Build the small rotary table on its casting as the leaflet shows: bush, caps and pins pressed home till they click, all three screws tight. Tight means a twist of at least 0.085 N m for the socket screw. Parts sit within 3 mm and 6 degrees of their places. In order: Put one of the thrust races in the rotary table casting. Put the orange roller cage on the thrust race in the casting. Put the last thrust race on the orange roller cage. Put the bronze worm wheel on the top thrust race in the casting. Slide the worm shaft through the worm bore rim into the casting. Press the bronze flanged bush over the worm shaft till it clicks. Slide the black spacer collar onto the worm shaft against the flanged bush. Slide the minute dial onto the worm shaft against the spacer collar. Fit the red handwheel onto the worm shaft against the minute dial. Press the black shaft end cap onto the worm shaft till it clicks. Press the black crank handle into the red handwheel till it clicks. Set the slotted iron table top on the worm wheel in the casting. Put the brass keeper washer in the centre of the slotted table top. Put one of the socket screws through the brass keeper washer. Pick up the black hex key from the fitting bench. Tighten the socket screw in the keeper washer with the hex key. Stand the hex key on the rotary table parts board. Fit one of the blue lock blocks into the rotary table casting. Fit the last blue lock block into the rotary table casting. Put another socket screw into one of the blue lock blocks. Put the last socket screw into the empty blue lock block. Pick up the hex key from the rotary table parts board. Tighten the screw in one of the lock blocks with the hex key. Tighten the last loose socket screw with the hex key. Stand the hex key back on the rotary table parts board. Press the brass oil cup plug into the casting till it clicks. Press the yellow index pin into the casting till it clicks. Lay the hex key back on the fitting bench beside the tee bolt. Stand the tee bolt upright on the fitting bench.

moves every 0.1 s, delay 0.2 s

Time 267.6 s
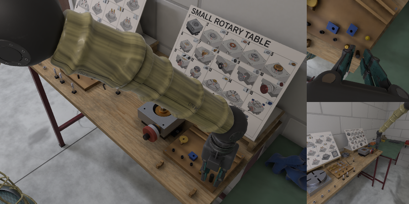C546 R543681356500600500587500450027e456544332

hold
R498498501
hold
hold
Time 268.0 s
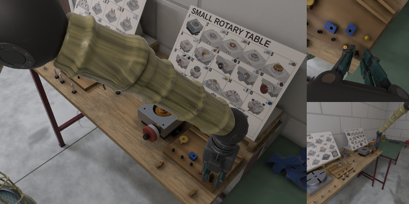C546 R544682356500600500587500450027e456544333

R498499501
hold
hold
R500500499
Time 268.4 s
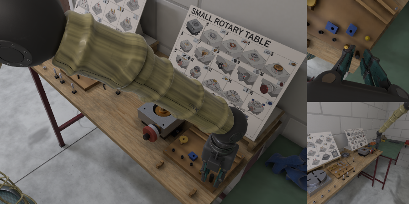C546 R543681356500600500587500450027e455544333

hold
hold
hold
hold
